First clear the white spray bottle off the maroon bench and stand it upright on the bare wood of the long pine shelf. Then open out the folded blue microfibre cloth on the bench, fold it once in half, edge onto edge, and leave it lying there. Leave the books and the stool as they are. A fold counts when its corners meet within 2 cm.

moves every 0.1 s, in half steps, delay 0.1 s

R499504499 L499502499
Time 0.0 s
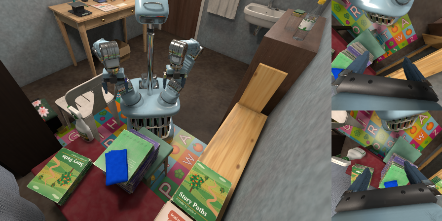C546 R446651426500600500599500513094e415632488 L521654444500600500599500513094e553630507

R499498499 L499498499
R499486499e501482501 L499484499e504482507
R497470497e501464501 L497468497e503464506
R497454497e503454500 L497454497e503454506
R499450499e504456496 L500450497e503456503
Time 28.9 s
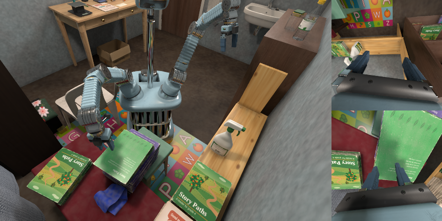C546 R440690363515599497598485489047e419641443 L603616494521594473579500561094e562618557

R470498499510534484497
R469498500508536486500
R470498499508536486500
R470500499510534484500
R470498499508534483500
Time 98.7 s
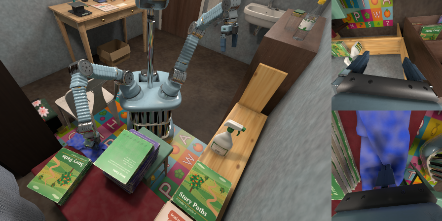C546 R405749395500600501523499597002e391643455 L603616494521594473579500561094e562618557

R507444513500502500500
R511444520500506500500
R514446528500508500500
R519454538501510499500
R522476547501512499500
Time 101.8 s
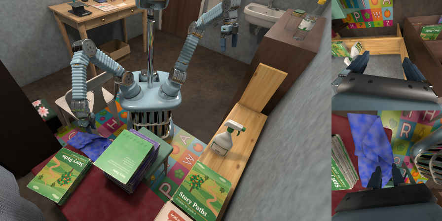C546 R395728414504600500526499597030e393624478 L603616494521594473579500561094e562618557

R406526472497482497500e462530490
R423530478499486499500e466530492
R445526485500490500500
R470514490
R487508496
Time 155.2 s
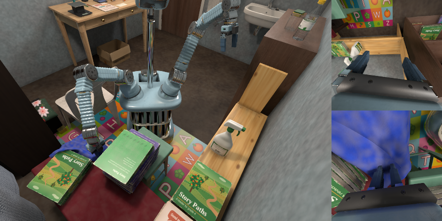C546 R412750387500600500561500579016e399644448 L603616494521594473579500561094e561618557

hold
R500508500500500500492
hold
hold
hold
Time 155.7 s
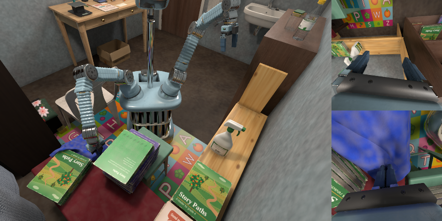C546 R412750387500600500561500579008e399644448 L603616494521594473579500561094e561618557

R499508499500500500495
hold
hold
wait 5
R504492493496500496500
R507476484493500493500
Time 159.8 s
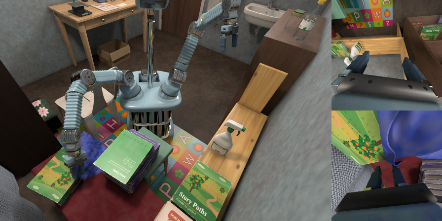C546 R400730343507587450562535570039e395651445 L603616494521594473579500561094e561618558

hold
R499502499
R496490499
R492474500503500500500
R487458507507500501500e497480517
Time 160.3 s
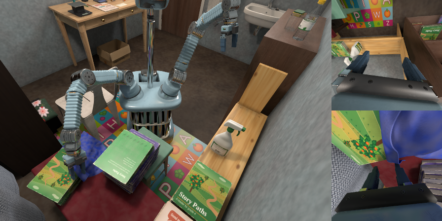C546 R400729343507587450562535570045e395651446 L603616494521594473579500561094e561618558

R483446517510500501500
R476440533513500501500
R471440544517502500497
R455460560520508500500
R440484575520514497496
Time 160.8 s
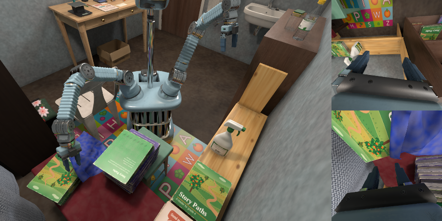C546 R395714350506591458562529572043e394645451 L603616494521594473579500561094e562618557

R431498584520516497500
R429500587520516497500
R429500587520516497500
R427500588520518494496
R429500587520518494500
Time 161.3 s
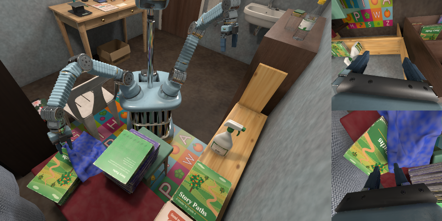C546 R379711371503596473572516567039e390637462 L603616494521594473579500561094e562618557

R429500587521518496500
R433500583520516497500
R438502577517514497497
R451502561514512497500
R464502543511510497500
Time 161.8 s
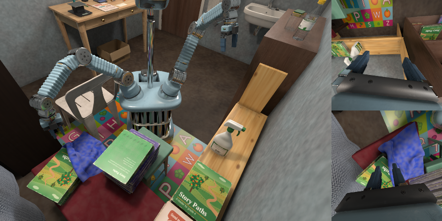C546 R362709394504599488582504557032e386633472 L603616494521594473579500561094e562618557

R478502523
hold
hold
hold
R504516499499502507500
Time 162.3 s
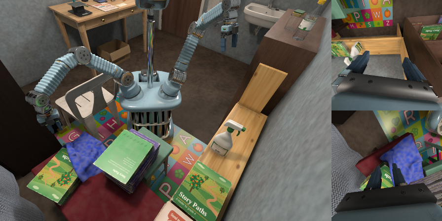C546 R358709400505600493584500554032e386632473 L603616494521594473579500561094e562618557

R510526501494502514503
R517536503490504521500
R518544504490506527504
R524548504490506530500
R523550505489508531500
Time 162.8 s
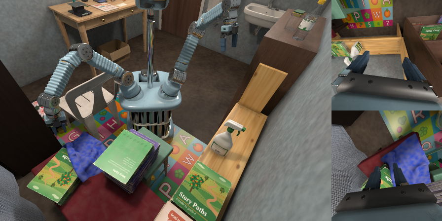C546 R361716400490599487585515551036e389628476 L603616494521594473579500561094e562618557

R525550505486508531500
R525550505486506531503
R525546505488506530500
R520542503489506526500
R510542499492504520500
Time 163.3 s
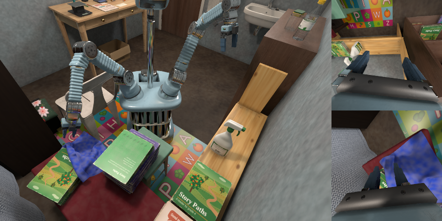C546 R367727402462590478579543543039e396624474 L603616494521594473579500561094e561618557

R499544496496502513500e498512479
R490544493
R483542492
R483540489
R484538490
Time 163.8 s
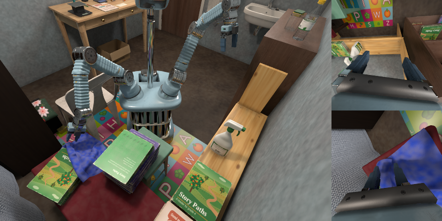C546 R367738401453585476575553539039e396629467 L603616494521594473579500561094e562618557

R486532492
R484526493
R487526493
R489524492
R491516494
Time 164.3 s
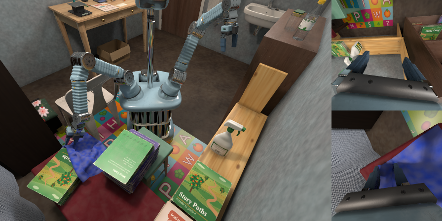C546 R364745400453585476575552539039e394634462 L603616494521594473579500561094e562618557

hold
hold
R501504499500500500490
R500504497500500500490
R499504499500500500495
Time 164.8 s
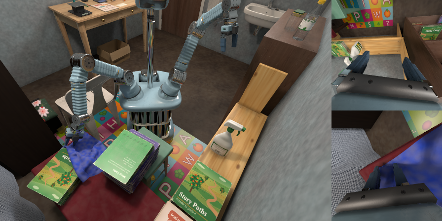C546 R363747399453585476575553539031e394635461 L603616494521594473579500561094e562618557

hold
hold
hold
R499504499500500500490
R499504499500500500490
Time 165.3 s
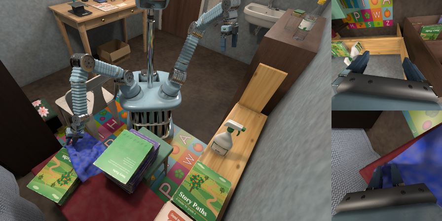C546 R363747399453585476575553539020e394635461 L603616494521594473579500561094e562618557

R499504499500500500497
hold
hold
hold
R500504497500500500493
R500504497500500500493
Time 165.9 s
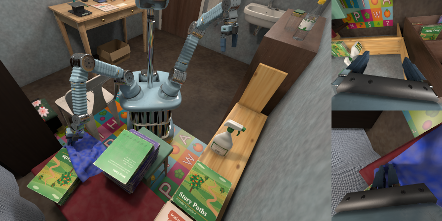C546 R363747399453585476575553539007e394635461 L603616494521594473579500561094e562618557

R499504499500500500495
hold
hold
hold
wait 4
R501502501503500494510
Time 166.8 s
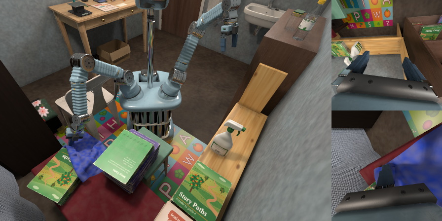C546 R363747399453585476575553539000e394635461 L603616494521594473579500561094e562618557

R504498501507502487517
R506494503510504482500
R507492504513504476513
R509492506514502472500
R507492504514502469505
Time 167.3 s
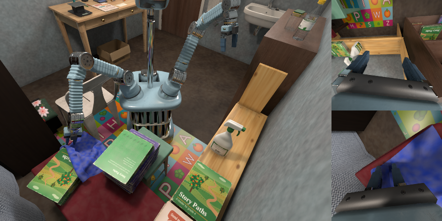C546 R364744400465592483583539541030e392634464 L603616494521594473579500561094e562618557

R504498501514502469500
R503504500517502469504
R501508499515500470500
R500508497514500472500
R500512497511500480500
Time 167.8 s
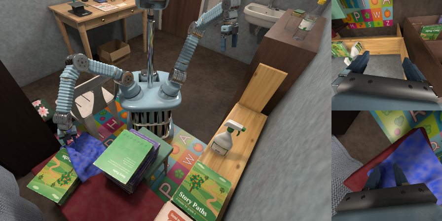C546 R365743401492600496590510543039e384639466 L603616494521594473579500561094e562618557

R500518497507500487500
R499524499504500493500
R499528499
R497528497500500500500
R499526499
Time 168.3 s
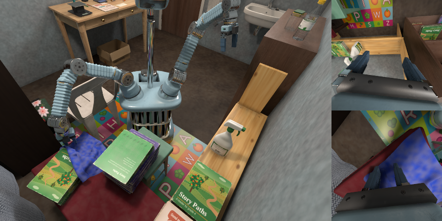C546 R366748401500600500590499543039e380645463 L603616494521594473579500561094e562618557

R499520499
R499510499
hold
R499504499500500500490
hold
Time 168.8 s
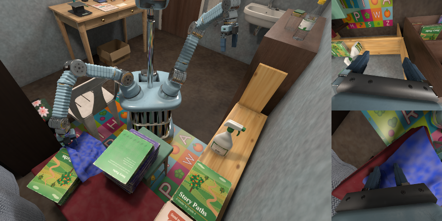C546 R365750401500600500590500543039e379647463 L603616494521594473579500561094e562618557

hold
hold
R499506499500500500490
hold
hold
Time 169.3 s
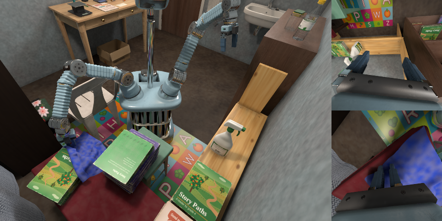C546 R365750400500600500590500543019e379647463 L603616494521594473579500561094e562618557

hold
R500504500501500499490
hold
hold
hold
R499506499500500500495
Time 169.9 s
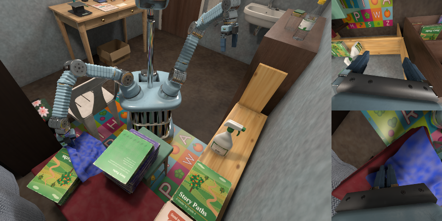C546 R365750401500600500590500543008e379647463 L603616494521594473579500561094e562618557

hold
hold
hold
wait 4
R497490497500498500500
R494472497
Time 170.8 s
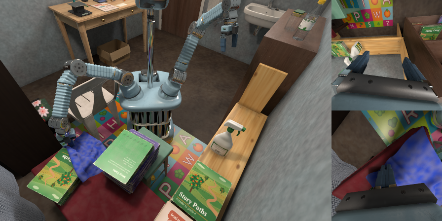C546 R365750401500600500590500543003e379646463 L603616494521594473579500561094e562618557

R494462497500496500500
R493460496
R490460493500496500500
R487460487500494500500
R479458479500490500500
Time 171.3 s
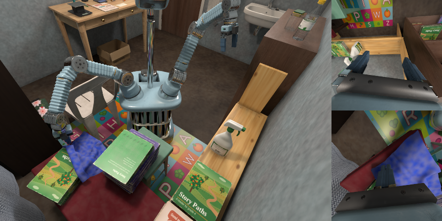C546 R364739400500600499589500546002e381642466 L603616494521594473579500561094e562618557

R473458471499490501500
R471460466499490501500
R471460463497488503500
R469468463497488503500
R466476461497486503500
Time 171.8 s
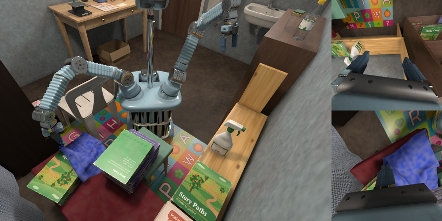C546 R357727392498600498584503554002e381643464 L603616494521594473579500561094e562618557

R464490456496486504500
R464502456494486506500
R464512456494486506500
R464516456496488504500
R469524461496490504500
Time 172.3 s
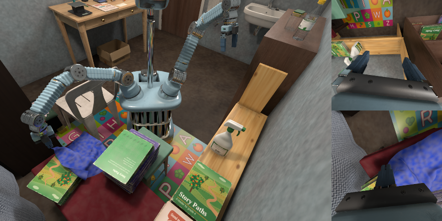C546 R348725382495600494576508564002e380652458 L603616494521594473579500561094e562618557

R476530468
R481534476497496503500
R486534480499498501500
R490524487
hold
